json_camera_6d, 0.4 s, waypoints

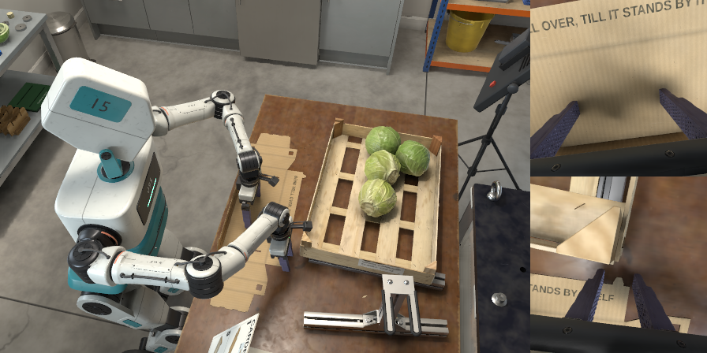R 73 273 1571, 16 64 75, -21 77 -60, 45. L -43 115 1703, 3 63 78, -21 77 -61, 127. Base. Camera 2170, -4 -63 -78
{"right": {"position": [0.073, 0.273, 1.571], "rotation": [0.964, 0.060, -0.258, -0.209, 0.768, -0.605], "gripper": 0.045}, "left": {"position": [-0.043, 0.115, 1.703], "rotation": [0.977, 0.142, -0.158, -0.209, 0.767, -0.607], "gripper": 0.127}, "base": [0.000, 0.000, 0.000]}

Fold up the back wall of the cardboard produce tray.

{"right": {"position": [0.073, 0.276, 1.572], "rotation": [0.965, 0.059, -0.254, -0.207, 0.764, -0.611], "gripper": 0.001}, "left": {"position": [-0.042, 0.122, 1.710], "rotation": [0.977, 0.144, -0.155, -0.209, 0.772, -0.600], "gripper": 0.128}, "base": [0.000, 0.000, 0.000]}
